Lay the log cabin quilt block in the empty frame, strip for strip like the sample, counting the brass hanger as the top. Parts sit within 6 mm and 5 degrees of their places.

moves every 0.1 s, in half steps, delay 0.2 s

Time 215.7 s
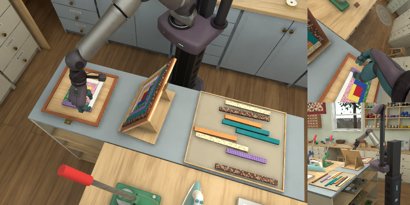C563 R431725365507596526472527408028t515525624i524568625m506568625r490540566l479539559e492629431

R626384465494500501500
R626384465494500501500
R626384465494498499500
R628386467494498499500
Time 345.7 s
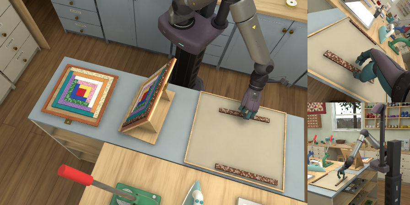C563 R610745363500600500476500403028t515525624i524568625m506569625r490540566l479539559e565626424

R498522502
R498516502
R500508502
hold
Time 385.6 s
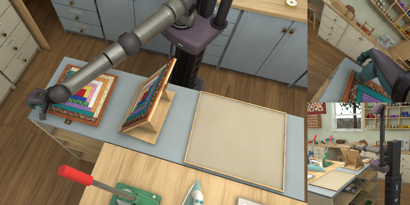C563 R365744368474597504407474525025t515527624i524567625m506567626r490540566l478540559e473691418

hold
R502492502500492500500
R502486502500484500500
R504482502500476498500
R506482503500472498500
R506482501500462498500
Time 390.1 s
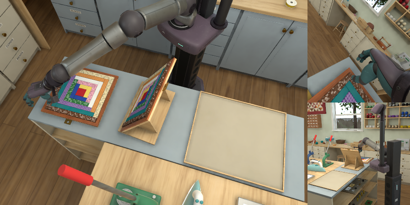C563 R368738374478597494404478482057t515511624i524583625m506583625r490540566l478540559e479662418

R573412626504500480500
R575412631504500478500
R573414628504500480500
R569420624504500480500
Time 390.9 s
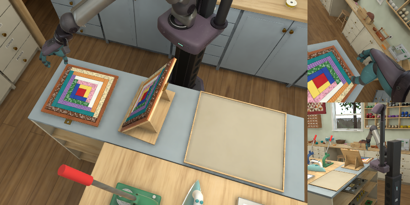C563 R390712412496600498402496481060t515509624i524584625m506585626r490540566l478540559e491620445

R517478532
hold
hold
hold
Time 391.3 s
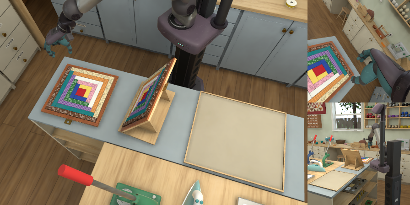C563 R395707420499600499402499481060t515509624i524584625m506585626r490540566l478540559e496614452

hold
hold
hold
hold
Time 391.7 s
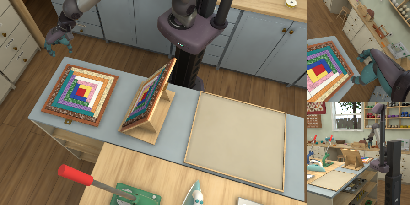C563 R395707420499600499402499481060t515509624i524584625m506585626r490540566l478540559e497614453

hold
hold
hold
hold
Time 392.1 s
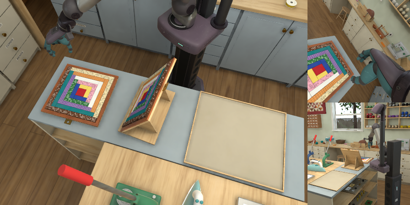C563 R395706420499600499402499481060t515509624i524584625m506585626r490540566l478540559e497614453

done
